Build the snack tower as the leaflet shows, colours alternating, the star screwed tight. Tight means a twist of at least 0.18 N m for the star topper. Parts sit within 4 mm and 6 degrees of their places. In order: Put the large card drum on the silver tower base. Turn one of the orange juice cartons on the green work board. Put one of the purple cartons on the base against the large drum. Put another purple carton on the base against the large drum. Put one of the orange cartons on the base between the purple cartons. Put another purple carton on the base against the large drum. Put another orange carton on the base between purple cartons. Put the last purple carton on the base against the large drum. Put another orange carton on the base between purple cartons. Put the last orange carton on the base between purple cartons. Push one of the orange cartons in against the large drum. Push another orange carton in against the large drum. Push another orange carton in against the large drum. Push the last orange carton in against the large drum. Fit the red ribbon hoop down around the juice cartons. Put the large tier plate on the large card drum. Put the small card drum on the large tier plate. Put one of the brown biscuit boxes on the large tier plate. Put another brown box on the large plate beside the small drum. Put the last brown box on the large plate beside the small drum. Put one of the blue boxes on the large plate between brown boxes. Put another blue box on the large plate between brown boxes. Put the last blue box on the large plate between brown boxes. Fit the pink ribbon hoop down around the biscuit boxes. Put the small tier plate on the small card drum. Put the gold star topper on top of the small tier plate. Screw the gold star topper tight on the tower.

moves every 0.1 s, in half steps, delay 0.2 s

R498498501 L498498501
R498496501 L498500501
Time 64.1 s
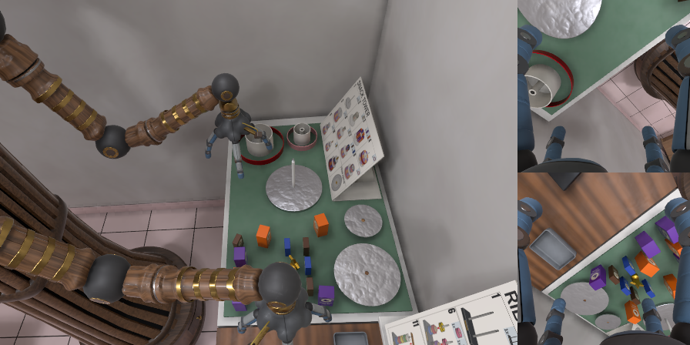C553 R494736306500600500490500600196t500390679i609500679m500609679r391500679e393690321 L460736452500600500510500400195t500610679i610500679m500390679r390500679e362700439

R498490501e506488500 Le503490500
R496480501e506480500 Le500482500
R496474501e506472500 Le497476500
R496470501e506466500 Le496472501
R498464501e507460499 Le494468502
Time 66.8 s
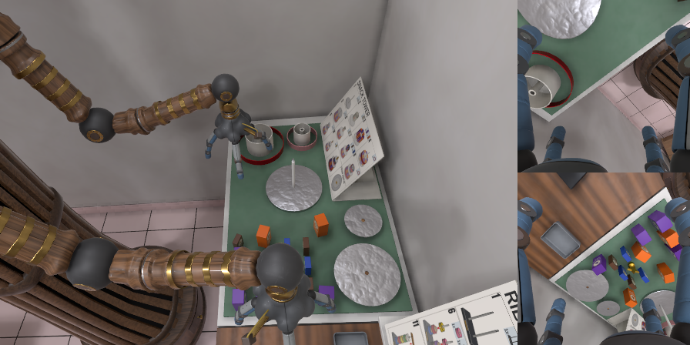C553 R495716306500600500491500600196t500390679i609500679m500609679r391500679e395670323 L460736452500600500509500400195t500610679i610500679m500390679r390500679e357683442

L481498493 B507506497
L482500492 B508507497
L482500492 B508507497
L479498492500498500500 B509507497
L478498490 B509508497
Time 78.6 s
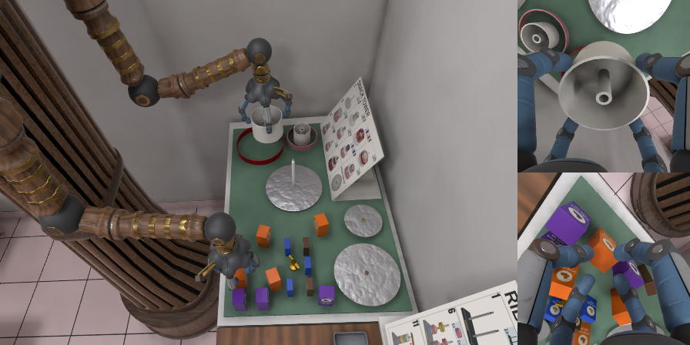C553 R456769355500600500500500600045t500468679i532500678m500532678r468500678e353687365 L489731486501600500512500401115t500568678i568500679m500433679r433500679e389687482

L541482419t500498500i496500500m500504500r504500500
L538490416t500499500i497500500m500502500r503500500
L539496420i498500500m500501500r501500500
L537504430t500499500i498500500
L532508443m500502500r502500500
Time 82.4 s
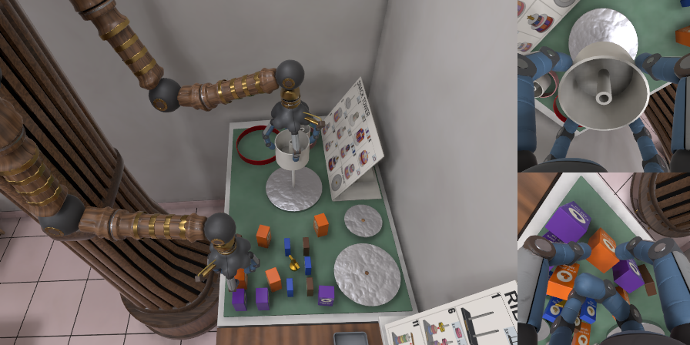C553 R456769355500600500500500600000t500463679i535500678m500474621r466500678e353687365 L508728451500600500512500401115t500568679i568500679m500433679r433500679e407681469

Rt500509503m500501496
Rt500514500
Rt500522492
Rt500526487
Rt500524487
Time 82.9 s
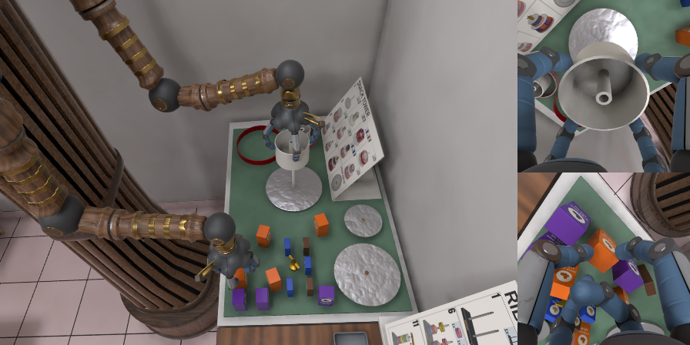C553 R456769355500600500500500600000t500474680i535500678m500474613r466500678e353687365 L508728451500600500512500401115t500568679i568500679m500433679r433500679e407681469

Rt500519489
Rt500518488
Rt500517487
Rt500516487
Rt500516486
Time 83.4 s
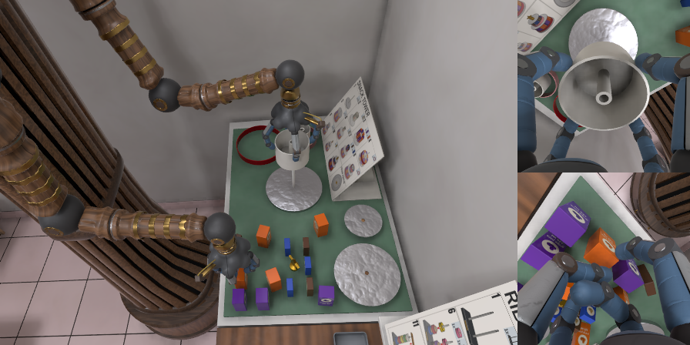C553 R456769355500600500500500600000t500508660i535500678m500474613r466500678e353687365 L508728451500600500512500401115t500568679i568500679m500433679r433500679e407681469

Rt500516485 Lm501503500
Rt500514482
Rt500510487
L498500501
Rt500509488 L500502500
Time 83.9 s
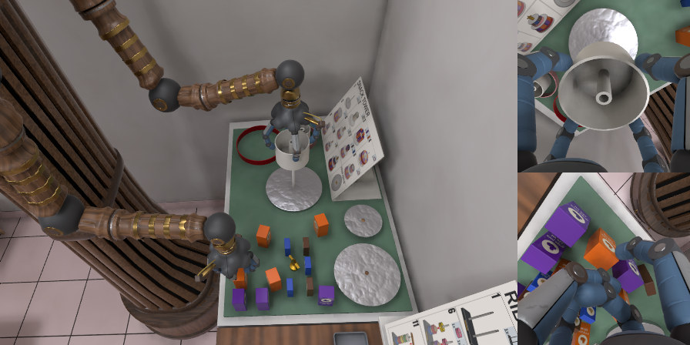C553 R456769355500600500500500600000t500519650i535500678m500478614r466500678e353687365 L508728451500600500512500401115t500568679i568500679m500433679r433500678e407681469

Rt500509488 L502504499499500498500
L502506499
Rt500509488 L498508501
L498508501
Rt500509489 L498508501
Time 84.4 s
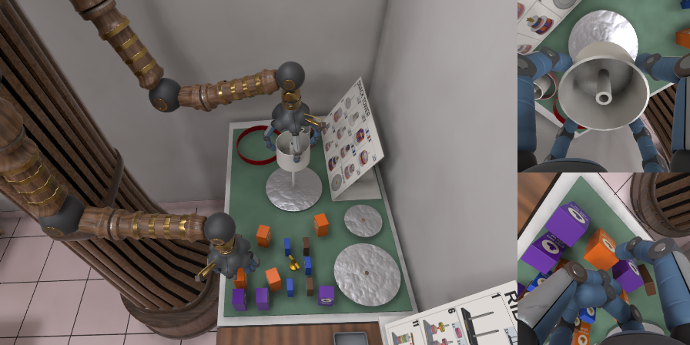C553 R456769355500600500500500600000t500519650i535500678m500478613r466500678e353687365 L509730451501600499512499401115t500568679i568500679m500433679r433500678e407681469

L498508501
Rt500509489 L498508501
L500506500
L499506498
Rt500509488 L497508500
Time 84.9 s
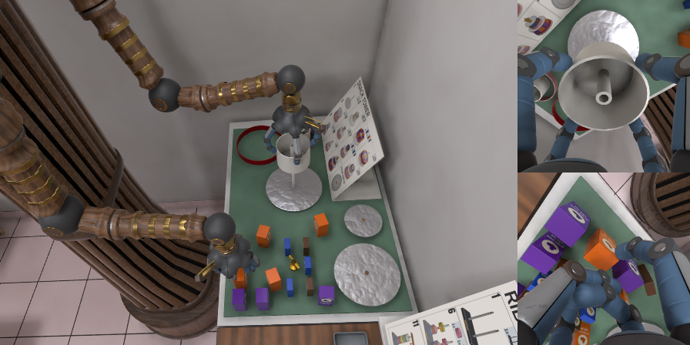C553 R456769355500600500500500600000t500519650i535500678m500477613r466500678e353687365 L509733450501600499512499401115t500568679i568500679m500433679r433500678e407681469

Rt500509488 L496508501
L497508503
L498508501m500503500r503501500
Rt500509489
Rt500509489
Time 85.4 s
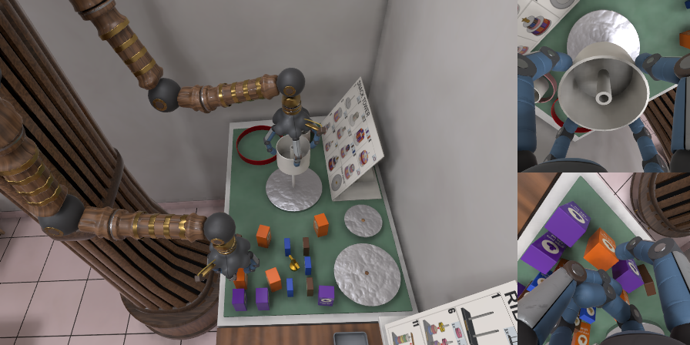C553 R456769355500600500500500600000t500519649i535500678m500477613r466500678e353687365 L509735450501600500512499401115t500568679i568500679m500433679r433500678e407682469

Rt500509490
hold
R498500501 L497504500
R500502500t500510487 L497518500
R500506500 L498540501
R500510500499498498500t500509488 L497564500r503500500
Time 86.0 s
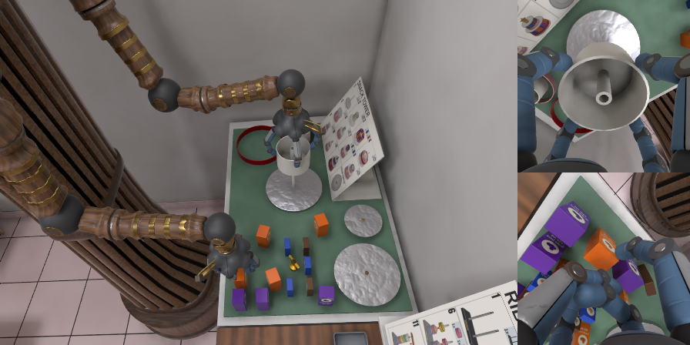C553 R456769355500600500500500600000t500519650i535500678m500477613r466500678e353687365 L509737450501600500512499401115t500568679i568500679m500433679r433500679e407682469

R500516497 L497578500m500502500
R499518498t500509489 L496582498
R499518498t500509490 L494582500r502501500
R500514500 L494580502t500499500i498501500r502501500
R498512501 L494572502m500502500
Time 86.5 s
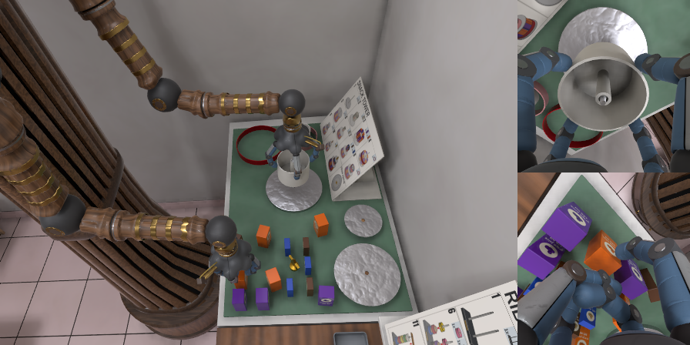C553 R457774354500600500499500600000t500518651i535500678m500477612r466500678e354688364 L508758450500600500512500401116t500567679i568499679m500432679r433500679e406682470

R496510501 L497560503t500500499
R496506501t500509488 L497544503
R498504501 L498530501i497500499m500503499r502500500
R498502501t500509488 L498518501t500497500i494500499m500506499r505500500
L498508501t500495500i492500499m500507499r507500499
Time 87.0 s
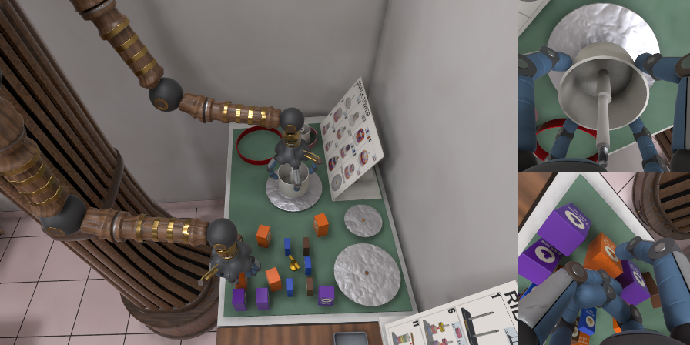C553 R457777354500600500499500600000t500519649i535500678m500477613r466500678e354688364 L508774450501600499512499401116t500568678i568500679m500433679r433500679e408681470

Rt500509489 L497502500
Rt500509490 L497500500t500497500i494500500m500505500r505500500
Lt500498500i496500500m500504500r503500500
Lt500499500i497500500m500502500r502500500
R500500500 Li498500500m499501500r501500500
Rt500509488i493500501r507500501 Lt501500500
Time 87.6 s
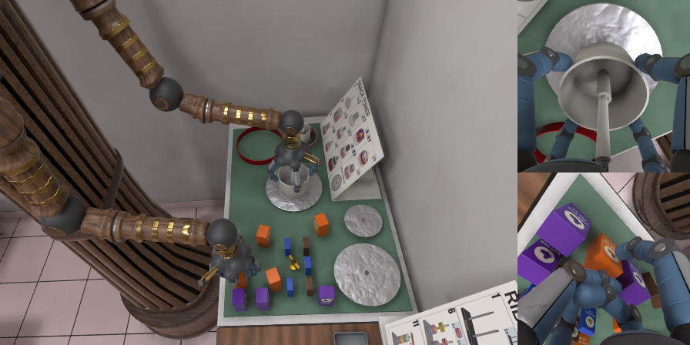C553 R457777354500600500499500600000t500519650i535500678m500477613r466500678e354688364 L508775450501600499512499401115t500567679i568500679m500433679r433500679e408681470

Rt500509488 Lm499502500
Ri493500501r508500501 Lt500499500i496500500m500504500r503500500
Ri494500500r506500500 Lt500498500i495500500m500505500r504500500
Rt500509489i496500499r508501498 Lt500497500
Rt500509490i495500499r510501497
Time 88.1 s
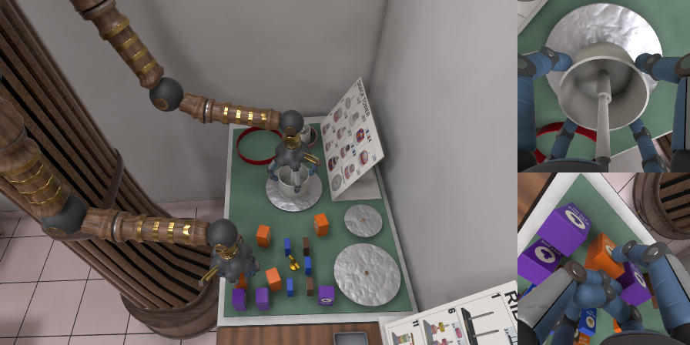C553 R457777354500600500499500600000t500519649i528500680m500477612r473500680e354688364 L508775450501600499512499401115t500568679i568500679m500433679r433500679e408681470

Ri493501497r511501495 Lt500498500m499503500r503500500
Ri490501496r512501494 Lt500499500i497500500m499502500r502500500
Ri486501494r510501494 Li498500500r501500500
Rt500509488i484501493r509500495 Lt500500499m500501500
Rt500509488r508500495 Lm500502500
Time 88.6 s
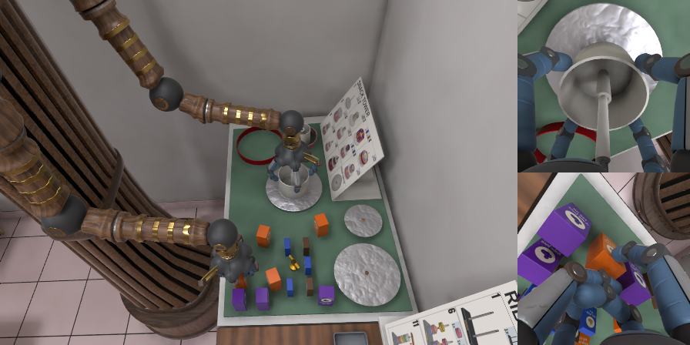C553 R457777354500600500499500600000t500519650i528500680m500477613r475501679e354688364 L508775450501600499512499401115t500568679i568500679m500433679r433500679e408681470

Lt500499500i497500499m499503500
Lt500497500i494500499m499505499r504500500
Lt500499500i497500500m500503500r502500500
Lt500501500i500500501m500499500r499500500
Li501500500
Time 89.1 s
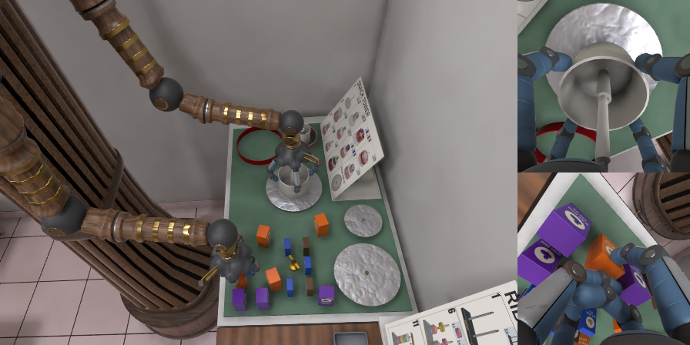C553 R457777354500600500499500600000t500519649i525501679m500477612r472501679e354688364 L508775450501600499512499401117t500569678i569500679m500432679r432500679e408681470

Lt500502500i502500500m500498500r498500500
Lt500503500i503500500m500497500r497500500
Lt500504500i503500500m500496500r496500500
Lt500508500i508500500m500491500r491500500
Lt500507500m500492500r491500500
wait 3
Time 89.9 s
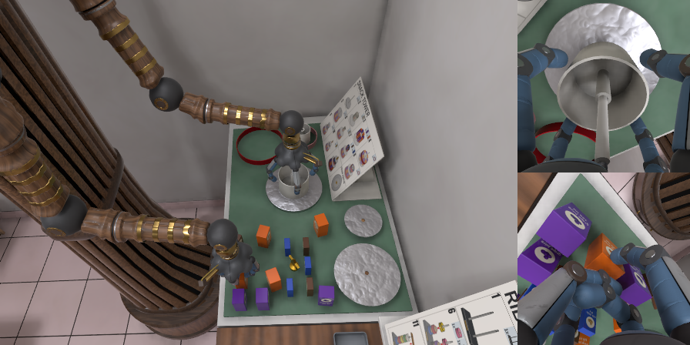C553 R457777354500600500499500600000t500519649i525501679m500477612r472501679e354688364 L508775450501600499512499401134t500577678i577500679m500423679r423500679e407681470

hold
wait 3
R498494501 L498496501
R497490503500504500500 L498494501
R497490503500522500500 L498490501
R498492501501544502500 L498486501
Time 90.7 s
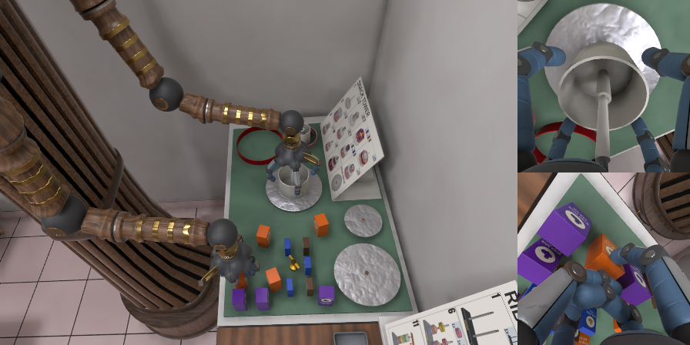C553 R457776354500600500501500600000t500519649i525501679m500477612r472501679e354688364 L508775450501600499512499401136t500578678i578500679m500422679r422500679e407681470

R498492501501558502500 L498480501
R498494501501564502500 L497474500
R498494501501562502500 L496470498
R500494500500558500500 L495468497501500502500
R499496498498548501500 L493472495
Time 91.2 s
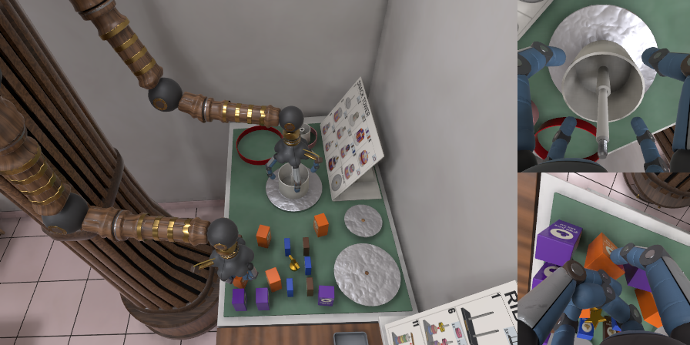C553 R457775355499600501551500586000t500519649i525501679m500477612r472501679e355688366 L508769450501600499512499401136t500578678i578500679m500422679r422500679e406682470

R497498500501536502500 L493480492
R498498501501524502500 L493488492
R498498501500514500500 L495494494
R499498498500506500500
R497498500500502500500
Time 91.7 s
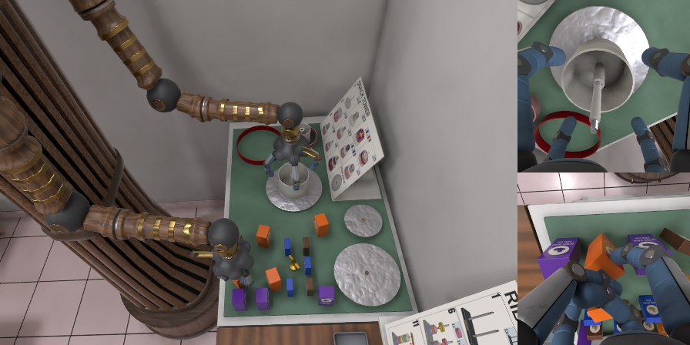C553 R457775354499600501575500566000t500519649i525501679m500477612r472501679e355688367 L507764448501600500512500401136t500578678i578500679m500422679r422500679e405682470

hold
hold
R494504502
R493508504502498499500
R494510502
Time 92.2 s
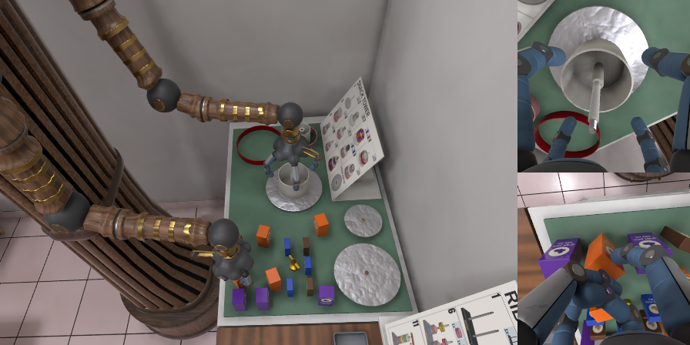C553 R457775354499600501576500565000t500519648i525501679m500477612r472501679e355688367 L507764448500600500512500401136t500578678i578500679m500422679r422500679e405682470

R497508500499500498500
R497504500
hold
hold
Rt500509490i507500500r492500500
hold
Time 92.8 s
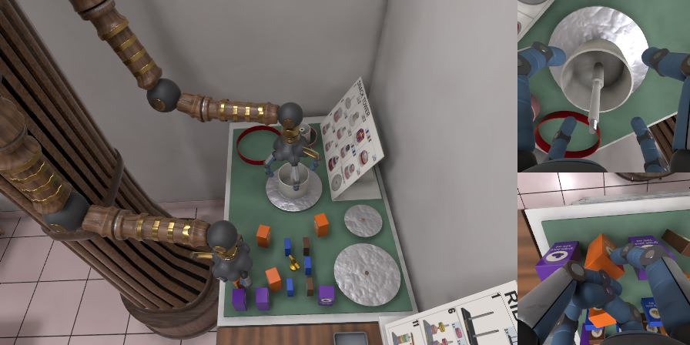C553 R456777354499600501575500566000t500519650i525501679m500476611r472501679e355688367 L507764448500600500512500401136t500578678i578500679m500422679r422500679e405682470

Ri507500499r493500499
R498500501t500509488i508500500r493500500
Rt500509488i507499500r497500500
Rr498499500
hold
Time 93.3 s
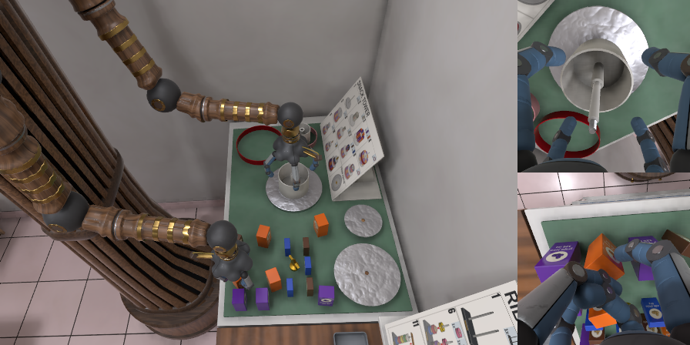C553 R456778354499600501575500566000t500519649i535501679m500477612r463501679e355688367 L507764448500600500512500401136t500578678i578500679m500422679r422500679e405682470

Rt500509489
Rt500509490
Rt500509490
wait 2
R498492501t500509488 L502498509
R500486500t500509488 L510498520
R505472496 L519498537
R514460488500504500500 L526498554
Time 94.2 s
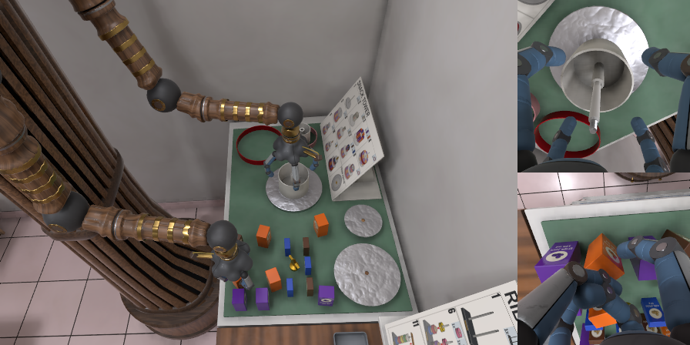C553 R456777354499600501575500566000t500519649i537500679m500477612r463500679e354688367 L508764449500600500512500401136t500578678i578500679m500422679r422500679e406682470

R535462470500526500500t500509489 L534498569500500500500
R553474454498550501500t500509490 L539500578
R557484450498562501500 L538500573
R554492453497564500500 L533498565
R544496459497556500500 L524498551
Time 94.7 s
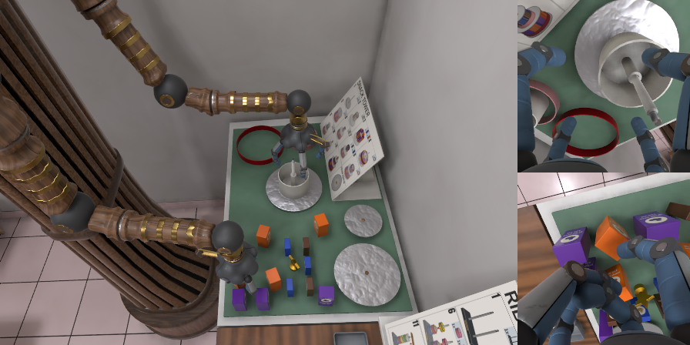C553 R465769347499600501590500544000t500519651i537500679m500477611r463500679e365689365 L517765466500600500512500401136t500578678i578500679m500422679r422500679e415679473

R533498468499544498500t500509488 L516496539
R521500479499530498500t500509488 L508496525
R512500487499516498500 L505496514
R508498493499508498500 L501498507
Rt500509489
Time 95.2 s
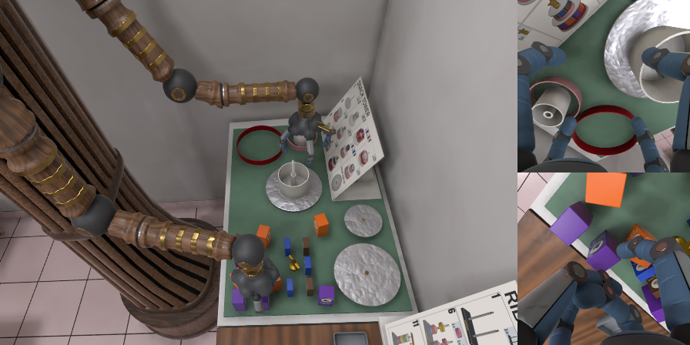C553 R475769337499600500600501503000t500519649i537500679m500477612r462500679e375689363 L523764477500600500512500401136t500578678i578500679m500422679r422500679e419677474

Rt500509490
hold
R497500500
R497508500
R494518500t500509488
R494526500t500509488
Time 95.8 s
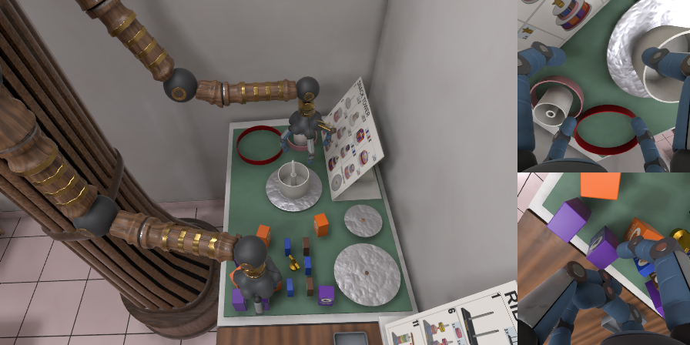C553 R476769337500600500600500500000t500519650i537500679m500477612r462500679e375689363 L523765478500600500512500401136t500578678i578500679m500422679r422500679e419677475

R496530501502498499500
R498526501
R497518500500500500500t500509489
R497510500t500509490
R498504501
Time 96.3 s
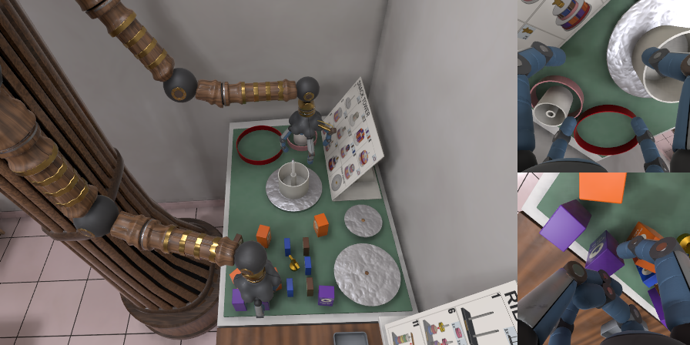C553 R476776337500600500600500501000t500519649i537500679m500477611r462500679e376688363 L523765478500600500512500401136t500578678i578500679m500422679r422500679e419677475

hold
R498500501
Rt500509488
Rt500509488
Ri492500501r507500501
